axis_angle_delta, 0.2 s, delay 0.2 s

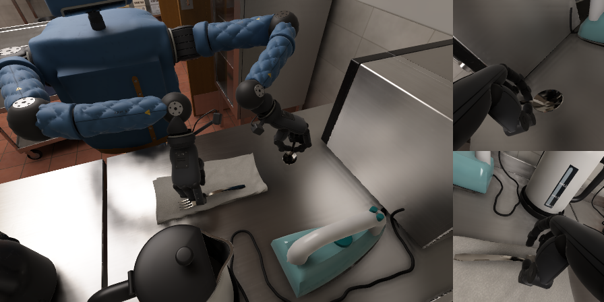R 554 159 42, 0 21 -98, 92 -39 -8, 13, tips 17 26 108, 26 66 109, 6 44 75, -13 40 67. L 521 444 59, 11 13 -99, -30 -94 -16, 0, tips 17 -35 107, 24 -52 108, 6 -45 64, -13 -42 57. Camera 903 108 553, -65 23 -72, 34 94 -1

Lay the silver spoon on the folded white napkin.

right position: -1.7 -6.5 4.8; rotation: -0.45 -0.01 0.89 7.9; gripper: 1.8; thumb: 0.0 -0.3 0.0; index: 0.0 0.4 0.0; middle: 0.0 0.0 0.0; ring: 0.0 0.0 0.0
left position: -0.3 -5.7 0.2; rotation: 0.01 -0.04 -1.00 9.3; thumb: 0.1 -0.3 -0.2; index: 0.0 0.3 -0.2; middle: 0.0 0.0 0.0; ring: 0.0 0.1 0.0
